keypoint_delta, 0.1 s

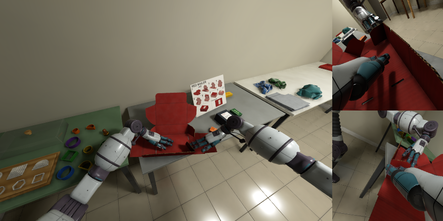R 298 712 405, 0 100 0, -100 0 -6, 34, tips 72 128 92, 38 176 120, 5 188 128. L -84 744 431, -1 100 2, -100 -1 -10, 35, tips 72 -128 91, 38 -178 119, 6 -190 126. Base. Head 0 42. Camera 1515, 0 67 74, 100 0 0

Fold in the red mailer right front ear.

R488504498505500500496500500t500500500i500501499m501503496 L505508501500497497470501495t500500500i500500500m500512512 B500500500
